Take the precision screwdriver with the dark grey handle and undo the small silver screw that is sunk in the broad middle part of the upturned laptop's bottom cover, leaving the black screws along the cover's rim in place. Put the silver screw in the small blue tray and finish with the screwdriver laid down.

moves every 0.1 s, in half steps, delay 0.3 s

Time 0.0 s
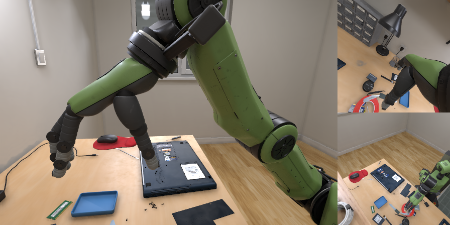C516 R481533302500600500401500489096t515488623i521606624m504606625r487607622e549535334

hold
Rm500498500
Ri498500500m500481499r500489501
Ri496500500m500456485r500458494
Ri495500500m502444462r502436467
Rm502457456r503448447
Ri498500500m502481468r502476456
Rr501496478
Rm500499494r500499493
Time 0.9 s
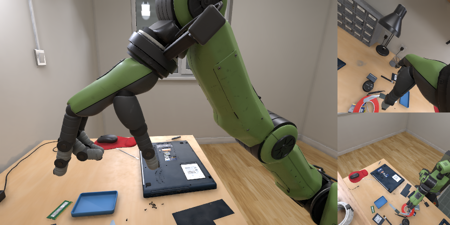C516 R481533302500600500401500489076t515488623i517605624m505553601r488551604e549535334

Rm500500495r500500495
R500498500
R500492500e500494500
R500486500e500486500
R500478500e500478500
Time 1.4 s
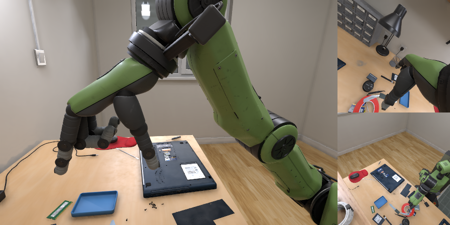C516 R481533302500600500401500489072t515488623i516605624m506543575r490540567e549535334

R500472500e500472500
R500464500e500464500
R500458500e502458500
R500450500e504452501
R500444498e506446501
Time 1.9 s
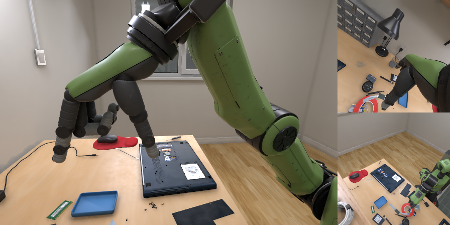C516 R481529302500600500401500489072t515488623i516605624m506544574r490540566e549531334

R498442498e508446502
R498446498e504448501
R498448500e502452500
R498450500e502452500
R498450500e500452500
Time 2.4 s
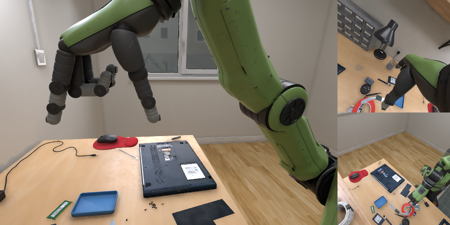C516 R481515302499600500401499489072t515488623i516605624m506544574r490540566e550519334

R498452500e500454500
R498452498e500454500
R497452497e500452500
R498450498e502452500
R498448500e502452500
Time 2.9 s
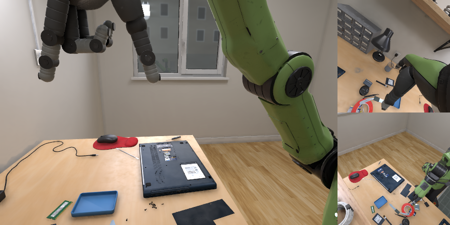C516 R481503302499600500401499489072t515488623i516605624m506544574r490540566e550506334

R498448500e502452500
R498448500e502452500
R498448500e502452500
R498448500e502452500
R498452498e500454500
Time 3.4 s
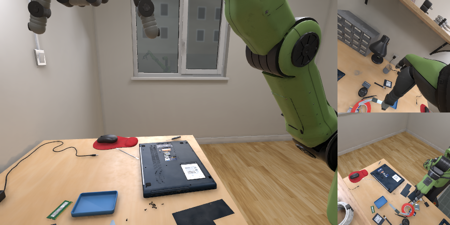C516 R481490302499600500401499489072t515488623i516605624m506544574r490540566e550494334

R498452498e500454500
R498450498e500454500
R498448500e502452500
R498450500e502452500
R498448500e502450500
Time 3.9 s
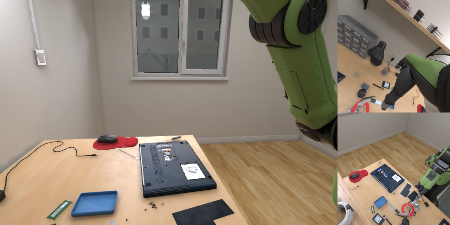C516 R481478302499600500401499489072t515488623i516605624m506544574r490540566e550481334

R498448498e502452500
R498448498e502452500
R498452500e500454500
R498452500e500454500
R498450500e500452500
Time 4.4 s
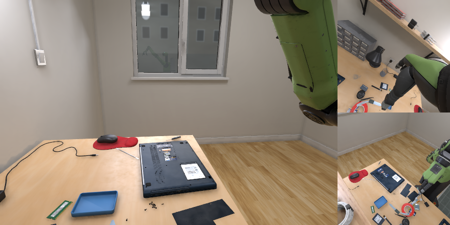C516 R481465302499600500401499489072t515488623i516605624m506544574r490540566e550469334

R500448498e502452500
R500448498e502452500
R498448498e502452500
R498450500e500452500
R498454500e498456500
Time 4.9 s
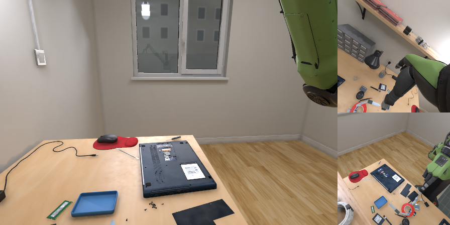C516 R481453302499600500401499489072t515488623i516605624m506544574r490540566e550456334

R498462500e494460499
R498470500e494468499
R498476500e498478500
R500484500e500486500
R502490500
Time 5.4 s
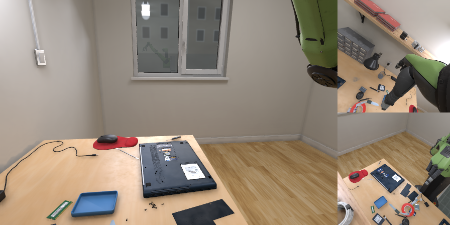C516 R481442302500600500401500489072t515488623i516605624m506544574r490540566e549444334

hold
hold
hold
R491492504497496505500t500505501i499496501
R481484512493492513500
R469484530489490520500t500505501i500496501
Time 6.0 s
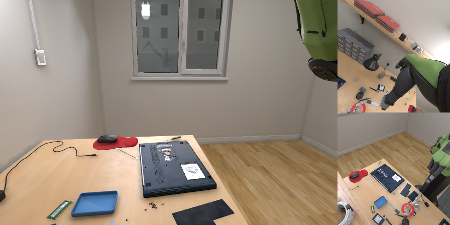C516 R481439302500600500401500489072t515488623i516605624m506544574r490540566e549441334

R463492547489492524500t500507501i500493501
R459506567486494526500t500506500
R462522580486500528500t500505500i500494500
R466536589488504526500t500504500i500496500
R471546594491510523500t500505500i500496500
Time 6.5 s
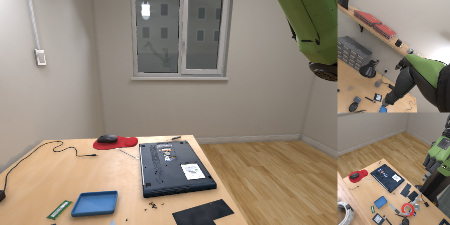C516 R475436307487599493402486483063t515494624i515599625m506544574r490540566e539451337

R477554593492512519500t500505499i500496498
R482560592494516517500t500505497i500496497
R487566589495516513500t500505493i500495493
R491570588497518512500t500504493i500495492
R495572587500518510500t500503494i500496492
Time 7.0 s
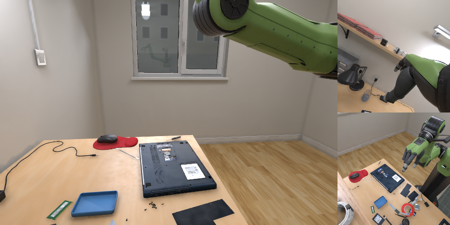C516 R466445329465593485407464490049t515503624i515591625m506544574r490540566e525479347

R500574586500518508500t500505491i500496493
R502574582503520507500t500506491i500496492
R507576581503520507500t500506492i501495493
R511578580505520505500t500505496i501496496
R513578579507520506500t501505498i501495499
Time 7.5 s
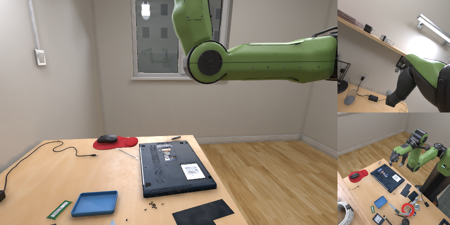C516 R464463351453588489412453505038t516510615i515582614m506544574r490540566e522503360

R518580578507520504500t501504499i501495500
R520578576510520502500t501505499i501495500
R523578575512518503500i500495500
R524578575512518503500t500503500i500495500
R527580573512518501500t500502500i500495500
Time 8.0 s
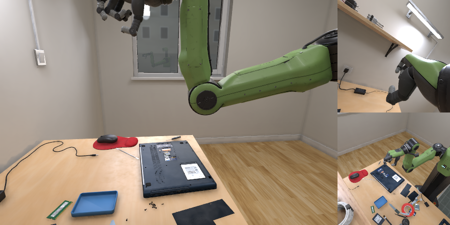C516 R466483372447585502417448518026t516519607i517575608m506544574r490540566e527525376

R529578574515518499500i501495500
R529578572517516498500t501503500i501495500
R529578572519514496500t501503500i501495500
R527578572520512494500t500504500i500495500
R525578573522510493500t500504500i500495500
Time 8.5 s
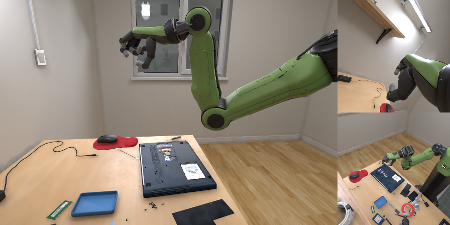C516 R473503391448583519421444525017t517523606i517567608m506543574r490540566e542543395

R521580574523508491500t500504500i500495500
R517580573521506488500t500504500i501495500
R514580575519504488500t500504500
R512580576519504486500t500504500
R509578578520502484500t500504500
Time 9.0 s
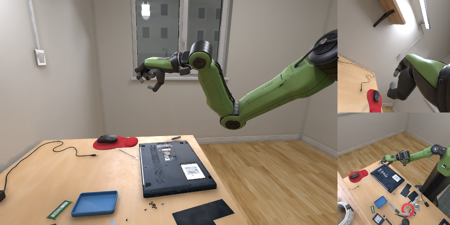C516 R480523411455580539421444523009t517528607i518560608m506543574r490540566e565550417

R508576577518502483500t501504500
R507576579516502483500t501504500
R509574582514502483500t500500499i500499499
R511572582514502483500t500504497i501494497m500500499r500500498
R513570583514502481500t500500499i500499500m501500500r500500499
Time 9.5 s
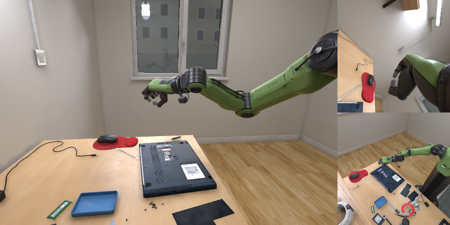C516 R483543431466577554414451516001t517534607i519557608m506543574r490540566e583543433

R516570583513502480500t500504498i500495498m500500499r500500499
R519570582513502480500t500499501i499503501m500500501r500500501
R523570581511502480500t500500502
R528570580511502480500
R532572577511500480500t500500501
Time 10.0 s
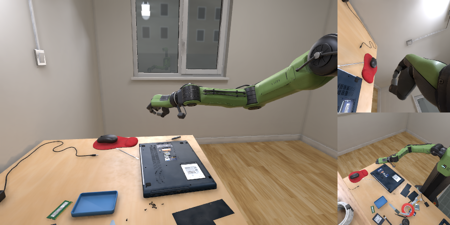C516 R487562453480574564408464512000t518537605i519554607m507543574r490540565e591536439

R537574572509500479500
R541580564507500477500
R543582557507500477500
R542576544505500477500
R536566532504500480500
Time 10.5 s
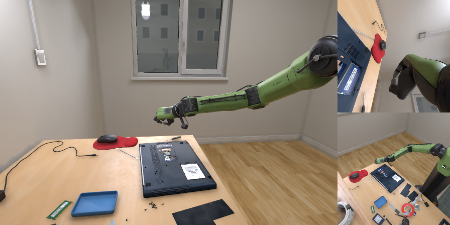C516 R495581474493570571403480511000t518537607i519556608m506543575r490540566e595537439

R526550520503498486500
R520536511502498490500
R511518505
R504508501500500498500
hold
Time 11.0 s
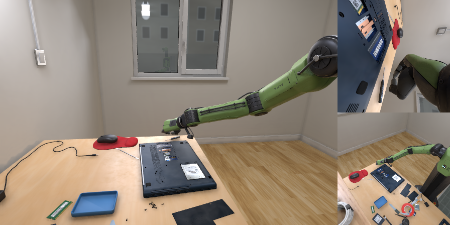C516 R505599484505567574401497510000t518537607i519556608m506543575r490540566e596543436

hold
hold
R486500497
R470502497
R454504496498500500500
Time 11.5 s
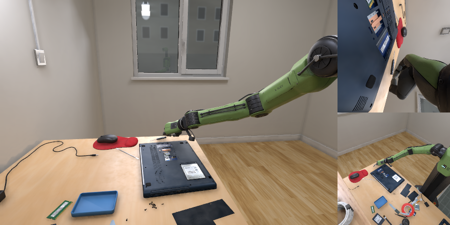C516 R507601485507567574400500509000t518537607i519556608m506543575r490540566e596544435

R444504494
R444502494496500501500
R452502496
R464500496498500502500
R474500496498500500500
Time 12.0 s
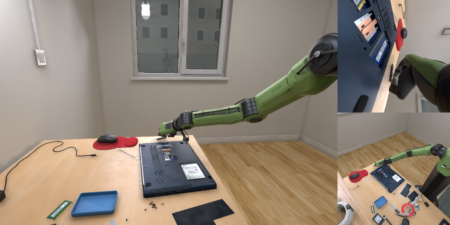C516 R498602484507568573400500509000t518537607i519556608m506543575r490540566e587549429

hold
R496500499
hold
hold
R503500497502498500500t500492500i499509500
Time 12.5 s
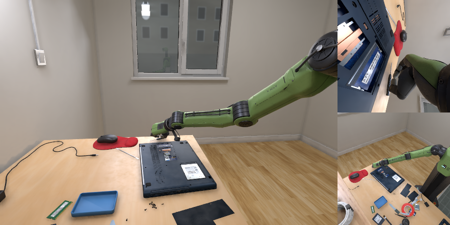C516 R490603484507569572400500509000t518537607i519556608m506543575r490540566e578551424

R507500495502496500500t499484500i498517500
R511498496504494501500t496476505i496524505
R513498495504492501500t497482510i498522514
R513498495506490499500t497483514i499514513
R514498493504490499500t499490510
R514498493504490501500t498494505i500503502
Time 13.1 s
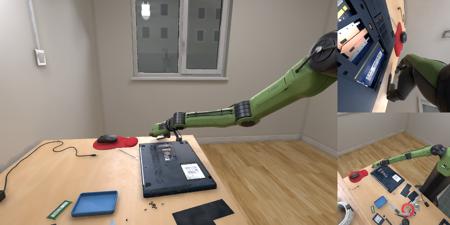C516 R491602483504568573400500506026t516519609i516576611m506543575r490540566e580551425

R514500493504490501500t499499501
R511498494504492499500t500499500
R507500495502494498500t502499500
R505500497t501499500
hold
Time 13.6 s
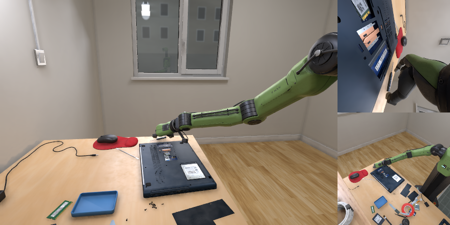C516 R494602482498565576400500498044t513506622i515588622m506543575r490540566e587550429

hold
hold
R499506496498500500500
R500512492
R499516494496500501500
R498516498
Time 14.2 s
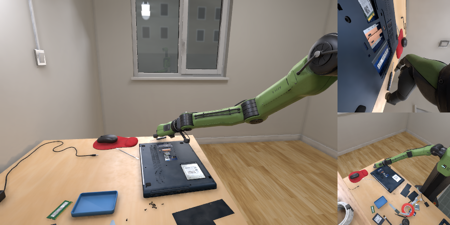C516 R495602481497564577400500495045t514506622i515588622m506543575r490540566e589549430

R495512505
R490506510
R486500515502500498500
R487500520504500499500
R488500526
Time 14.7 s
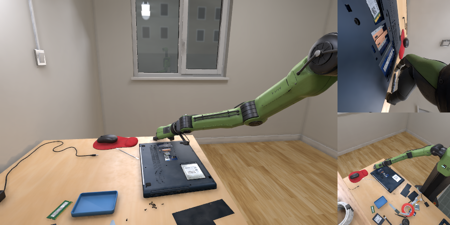C516 R494605481496566575400500496045t514506622i515588622m506543575r490540566e588551428

R490500526504500501500
R494498525
R499498524504500501500
R501498525
R503498525504500501500
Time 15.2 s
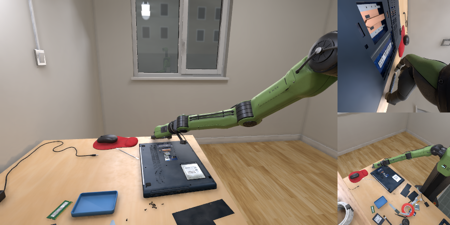C516 R492606486497564577400500496045t514506622i515588622m506543575r490540566e582551426

R505500524
R507500524504500501500
R509500523
R512498521
R508498512502500498500
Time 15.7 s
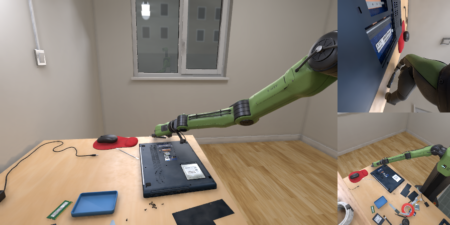C516 R492606493496562578400500496045t514506622i515588622m506543575r490540566e579550426

hold
hold
hold
R494500499t501504495i500491487
R488500497498502502500t502511486i501488485
R486500499t502515493i501492500m500500499r500500499
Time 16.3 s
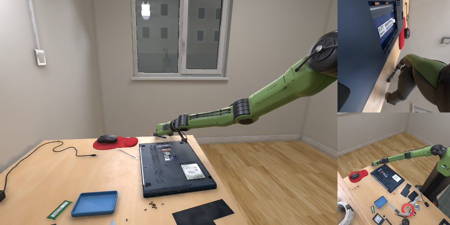C516 R494605496497560580400500496045t514506622i515588622m506543575r490540566e579549426

R489500504t500499498i500502500m500500499r501500500
R490500508500502500500t500500495i500499496m500501500r501500500
R492500510t499496495i500500493m500500501r500500501
R494502511500502500500t500501494i500498495
R498504508t500501500i500500499r499500500
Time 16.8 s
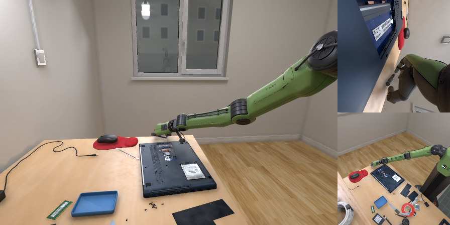C516 R491606496497561579400500497028t516518613i516579616m506543574r490540566e575549425

R499504506498502502500t501510499i502490496m500500497r500500498
R500504502t500502499i500499500m500500499r500500499
Rt501506498i501494499m500500498r500500499
Rt500497499i499505502m500500501r500500501
Rm500500501
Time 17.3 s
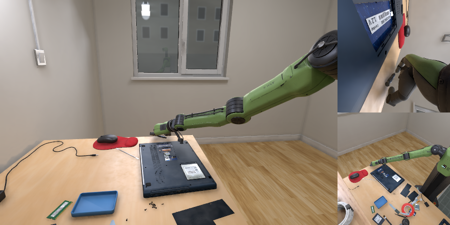C516 R490607498498561579400499498028t516517609i516575607m506544574r490540566e570547423

R502500502
hold
hold
R503502497498502498500t501505500i501495500
R507504495497504495500
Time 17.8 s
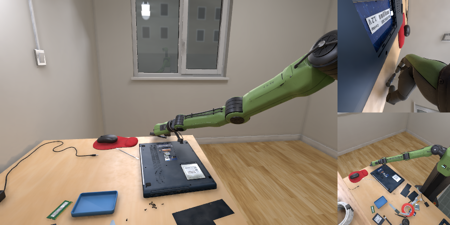C516 R490607499498562579400499499027t516518607i516576608m506544574r490540566e569547423

R506504491497506497500i501495500
R503502488496504499500i500494500
R498500483496504499500i500495500
R496500481494506499500t500501500
R492500480494506501500t500503500
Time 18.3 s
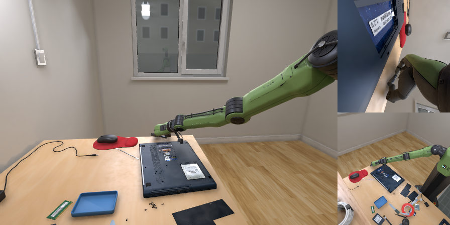C516 R491608498501563578400501501021t517522607i517572608m506544574r490540566e570547423

R487500483494504501500t500504500
R483500484494504501500t500502499i500496499
R481500486494506501500t501506497i502492496m500500497r500500497
R480500487494506501500t501505498i501493497
R482500490494504501500t501500501i500503501m500500501r500500501
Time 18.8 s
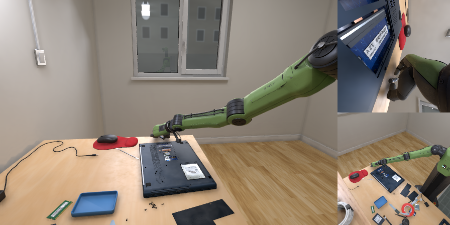C516 R490608493504567575400501505015t517525607i517567608m506544574r490540566e570548422

R487500493494504501500
R493500496t500497501
hold
Rt500499500i499501500
R500500500500500500500t500501500i499499500
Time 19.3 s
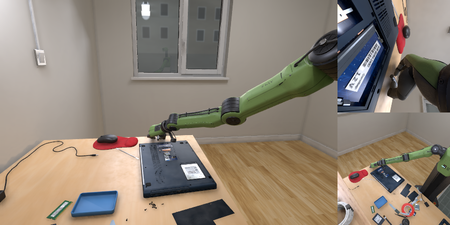C516 R485608490507571571400500510010t517528606i518564607m506543574r490540566e564547419

R502500502t500504500i500496500
R507500506502498502500
R511500506503498505500t501504500i501495500
R509502506t500503500i500495500
R505502505
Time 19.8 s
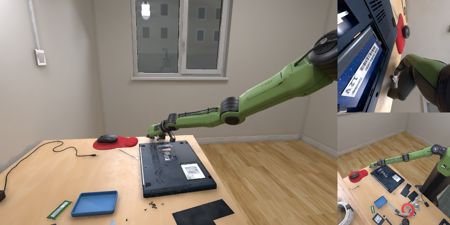C516 R485608490507571570401500510010t517529606i518564608m506543574r490540566e563546419

Rt500502501i500495501
R502502502
Rt501502500i501495500
Rt500499499i500499499
Rt501501499i501497498m500500499r500500499
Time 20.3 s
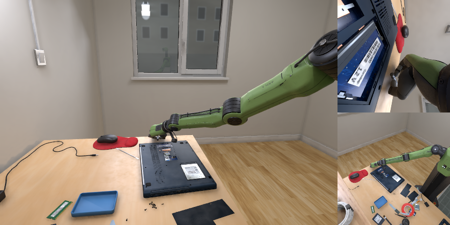C516 R486608491505570571400498509003t517533606i518559608m506543574r490540566e566547420

Rt501504498i501495497m500500497r500500497
Rt501505498i501494497
Rm500500497r500500497
R500498500t500505498i501494497m500500497r500500497
R501494496m500500497
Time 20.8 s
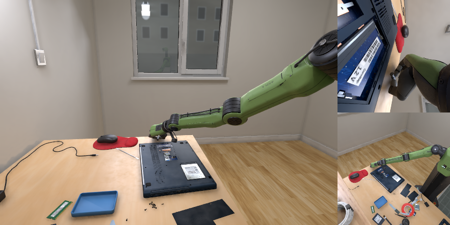C516 R486608491505570571400498509001t518534606i519557607m506544572r490540565e566547420

R502486492500502500500m500500497r500500497
R505478487500504502500t500503499i501496498m500500497r500500497
R511468480500504500500t500502500i501497499m500500497
R515464470500504500500m500501498r500501499
R515466470500504500500t500502499
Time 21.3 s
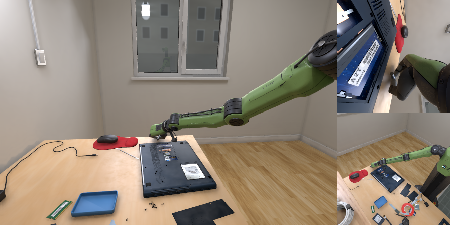C516 R487606490506570571401498510000t518535606i519557608m506544568r490540560e568548421

R511472476500504500500t500503498i500496498
R507482485500504500500r500501499
Rt500502499i500497498r500501500
Rm500500501
R498500500r500500501
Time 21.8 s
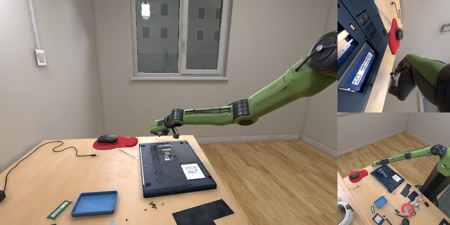C516 R490599484508570571401498514001t518535606i519556608m506545565r490541559e578549425

hold
R500494500
R500480500e500482500
R500464500e500464500
R500448498e500452500
